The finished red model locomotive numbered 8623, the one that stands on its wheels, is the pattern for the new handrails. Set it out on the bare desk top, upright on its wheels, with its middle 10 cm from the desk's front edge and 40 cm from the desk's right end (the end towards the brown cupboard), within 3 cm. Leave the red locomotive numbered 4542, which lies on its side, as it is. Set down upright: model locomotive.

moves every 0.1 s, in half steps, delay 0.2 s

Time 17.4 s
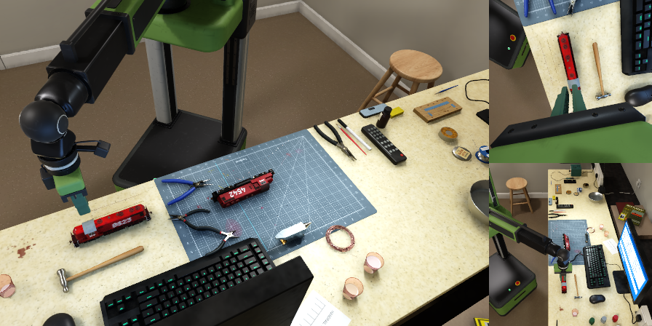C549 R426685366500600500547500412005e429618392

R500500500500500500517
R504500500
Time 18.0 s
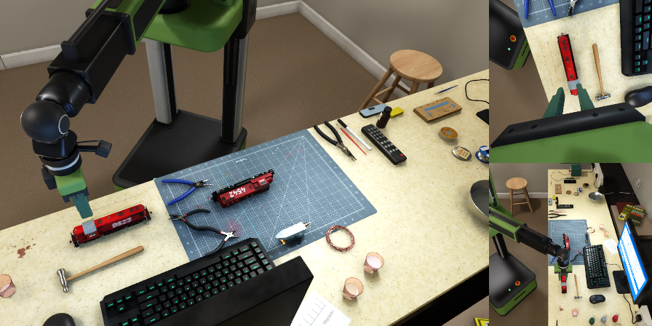C549 R427685367500600500547500412029e430618392

R535500510500500500507
R535500510
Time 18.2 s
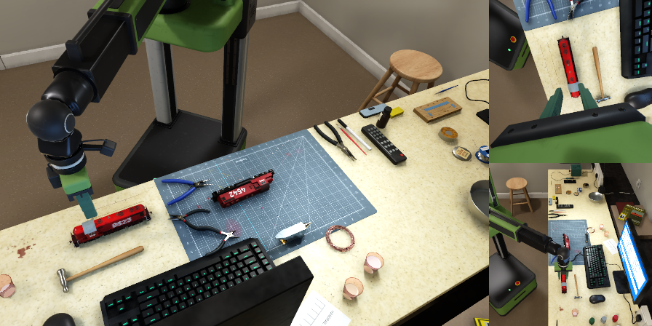C549 R429685367500600500547500412037e432618393

R530500507500500500508
R522500505
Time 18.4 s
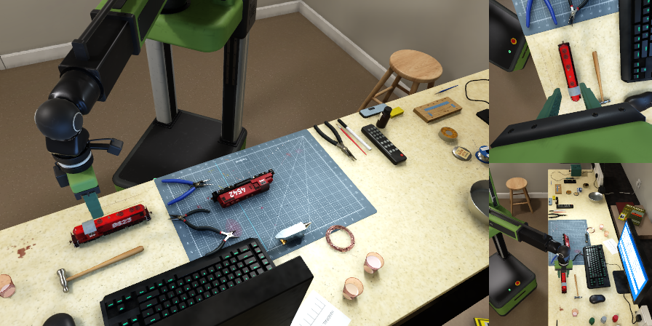C549 R433685368500600500547500412044e434618394

R516500504
R508500502
